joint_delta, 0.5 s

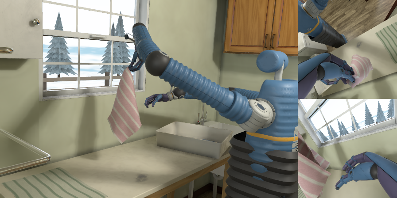R joints 89 31 -87 103 52 -28 115, 742 173 360, -8 90 -42, 100 9 0, 40, tips 15 14 145, 23 69 142, 6 69 142, -11 69 138. L joints 128 46 -101 83 114 -109 -124, 744 379 604, 58 17 -80, 75 25 61, 0, tips 14 -34 144, 24 -44 143, 6 -47 143, -11 -42 137. Torso joints 451. Camera -521 1585 703, 66 -73 -16, -73 -68 5

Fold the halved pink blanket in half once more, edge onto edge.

R500500500500501500500499t500500500m500500500r500500500 L495518514528473506389500t502487499i497510496m499507497r500499500
